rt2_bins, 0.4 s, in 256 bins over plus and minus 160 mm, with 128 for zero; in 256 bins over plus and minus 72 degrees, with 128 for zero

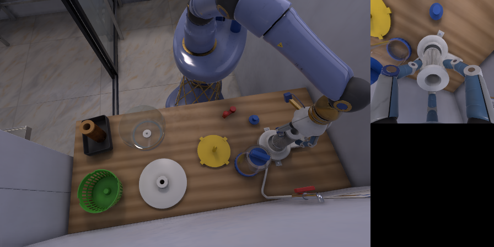R 453 391 162, 0 0 -100, -30 95 0, 49, tips 0 -31 146, 29 17 146, -29 16 146. Base. Camera 734 111 772, -36 -11 -93, -23 97 -3

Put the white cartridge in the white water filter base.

0 129 128 124 128 128 128 194 128 128 128 128 128 128 128 128 128 128 128 128
